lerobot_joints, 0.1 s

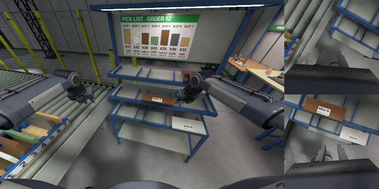R joints 8 6 21 93 -24 62 6, 490 -225 454, 42 7 -90, 17 -99 0, 34. L joints 22 5 24 89 -28 63 16, 492 320 454, 41 7 -91, 17 -99 0, 34. Torso joints 529. Base. Head 0 37. Camera 59 0 837, 80 0 -61, 0 -100 0
{"right_j1.pos": 7.9, "right_j2.pos": 5.7, "right_j3.pos": 20.6, "right_j4.pos": 92.7, "right_j5.pos": -23.9, "right_j6.pos": 61.6, "right_j7.pos": 5.7, "right_grip.pos": 31, "left_j1.pos": 21.6, "left_j2.pos": 5.0, "left_j3.pos": 24.5, "left_j4.pos": 89.4, "left_j5.pos": -28.3, "left_j6.pos": 63.4, "left_j7.pos": 15.5, "left_grip.pos": 31, "t1.pos": 528.8, "forward.pos": 0.0, "left.pos": 0.0, "turn_left.pos": 0.0, "pan.pos": 0.1, "tilt.pos": 37.2}

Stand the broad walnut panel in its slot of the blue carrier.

{"right_j1.pos": 8.1, "right_j2.pos": 5.7, "right_j3.pos": 20.4, "right_j4.pos": 93.2, "right_j5.pos": -24.5, "right_j6.pos": 60.2, "right_j7.pos": 5.1, "right_grip.pos": 31, "left_j1.pos": 21.6, "left_j2.pos": 5.0, "left_j3.pos": 24.5, "left_j4.pos": 89.4, "left_j5.pos": -28.3, "left_j6.pos": 63.4, "left_j7.pos": 15.5, "left_grip.pos": 31, "t1.pos": 528.8, "forward.pos": -0.2, "left.pos": -0.1, "turn_left.pos": 0.0, "pan.pos": 0.1, "tilt.pos": 37.2}
